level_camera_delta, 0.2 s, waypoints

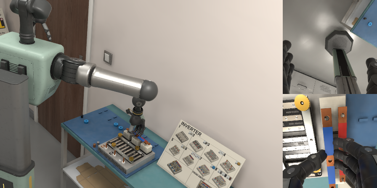R 119 1115 1497, 4 100 2, 70 -4 71, 8, tips 0 -14 144, 23 13 146, 0 12 146, -23 12 147. L -523 692 1795, 0 100 0, 94 0 -33, 126, tips 0 76 145, 23 -74 147, 0 -74 147, -23 -74 147. Base. Camera 1239, 7 49 87, 99 -14 0

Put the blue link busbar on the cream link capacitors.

R500502499500499500492t500519491i500489496m500488495r500488495 L500500500 B500500500
